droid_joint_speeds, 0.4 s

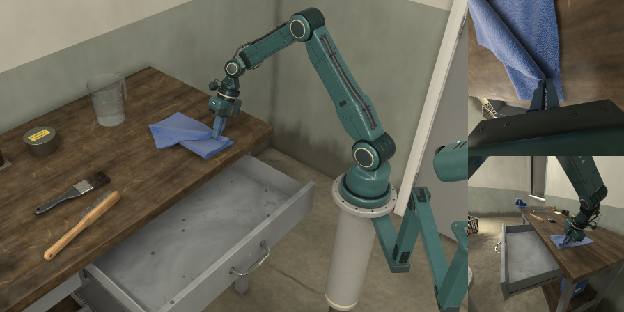R joints 49 39 97 -31 40 18, 407 -282 180, 28 28 -92, -66 -64 -40, 4. Camera 411 976 1083, -4 -78 -62, -100 5 0

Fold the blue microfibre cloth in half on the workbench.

[0.00, 0.00, 0.00, 0.00, 0.00, 0.00, 0.81]
